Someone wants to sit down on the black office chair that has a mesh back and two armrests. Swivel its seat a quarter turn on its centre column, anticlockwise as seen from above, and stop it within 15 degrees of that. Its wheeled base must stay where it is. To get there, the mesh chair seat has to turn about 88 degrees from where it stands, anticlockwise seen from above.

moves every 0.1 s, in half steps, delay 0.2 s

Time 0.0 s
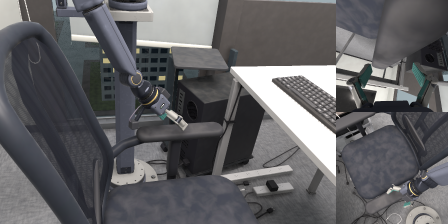C534 R518635437560577523443521580096e452523428

hold
R504500501498502501500
R511498503495504503500
R522498506490510509500
R532496510485516512500
R537496513481520515500
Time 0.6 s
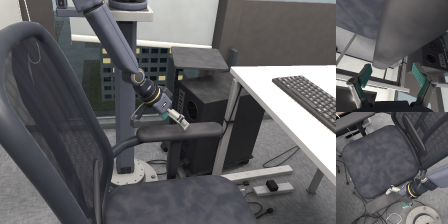C534 R520634438558580517446522581096e450524428

R539496512478520516500
R536496511478522516500
R532498510478524516500
R529500509477522515500
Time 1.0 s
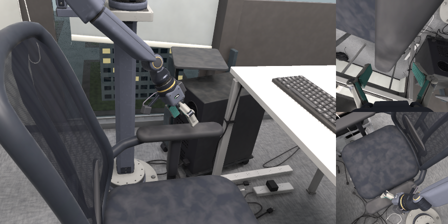C534 R529634441549587495456529585096e445536430

R529502509477522515500
R525504508477524515500
R522504506476524513500e577540494
R520506505474522511500e592524489
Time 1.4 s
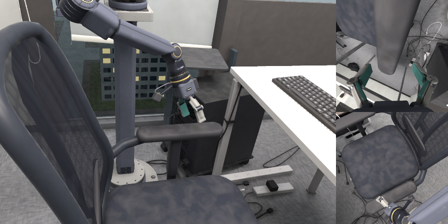C534 R535634443536589473467540586096e454550430

R517508502474522511500e598520494
R515508500474522511500e598518501
R512508499474522511500e597516507
R509510495474522511500e595514514
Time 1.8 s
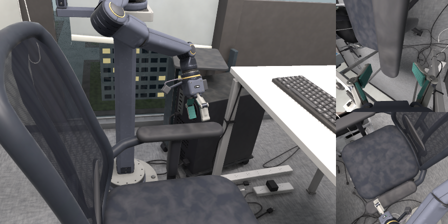C534 R539635444522584451478554582096e474555429

R507510494474522511500e590512519
R506510492474520511500e587512524
R504512491472518512500e583510529
R501510489474518511500e575510532
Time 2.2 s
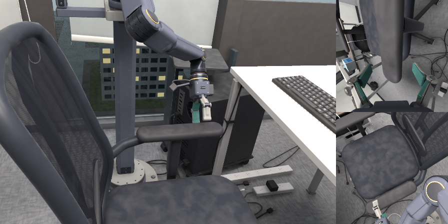C534 R541637442506573432486568572096e494558433

R501508489476516513500e565508532
R501512487482512511500e553502527
R501516481488508508500e541496520
R501516481e528490511
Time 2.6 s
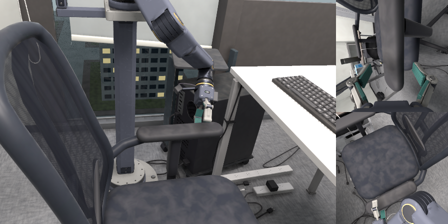C534 R541640440491560420487579560096e509559440

R500512485e516490504
R499508490500500500500e506492500
hold
hold
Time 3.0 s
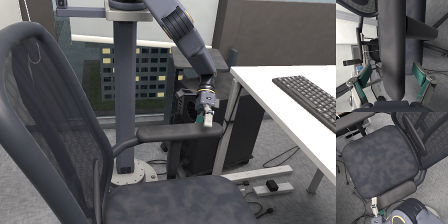C534 R541643436489557419487580558096e513558442

R500500500500500500460
R500500500500500500460
R500500500500500500460
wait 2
R500500500500500500460
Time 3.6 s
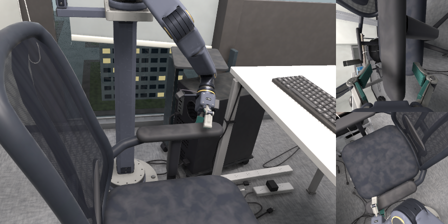C534 R541643436489557419487580558094e513558442

R500500500500500500460
R500500500500500500460
R500500500500500500460
R500500500500500500467
